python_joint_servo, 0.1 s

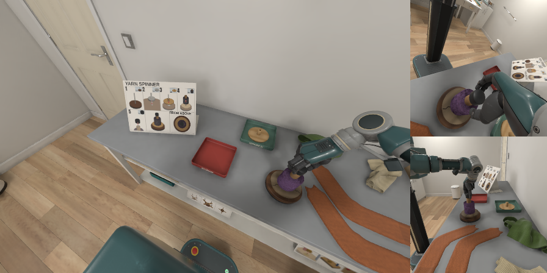R joints 88 52 -93 85 125 -83 -90, 501 -186 171, 1 0 -100, -49 87 -1, 45, tips 14 17 124, 23 77 125, 6 77 125, -10 41 60, -22 40 54. Torso joints 691. Base. Camera 126 29 630, 60 29 -75, 43 -90 0
arm.servo_j([1.529, 0.914, -1.631, 1.492, 2.190, -1.453, -1.579])
arm.gripper.move(0.045)
arm.move_thumb(0.014, 0.017, 0.124)
arm.move_index(0.023, 0.077, 0.125)
arm.move_middle(0.006, 0.077, 0.125)
arm.move_ring(-0.010, 0.041, 0.060)
arm.move_little(-0.022, 0.040, 0.054)
torso.move(0.691)
base.move(0.000, 0.000, 0.000)

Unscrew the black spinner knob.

arm.servo_j([1.505, 1.079, -1.624, 1.697, 2.090, -1.108, -1.091])
arm.move_index(0.023, 0.078, 0.125)
arm.move_middle(0.007, 0.077, 0.125)
arm.move_ring(-0.010, 0.039, 0.064)
arm.move_little(-0.022, 0.039, 0.058)
torso.move(0.697)
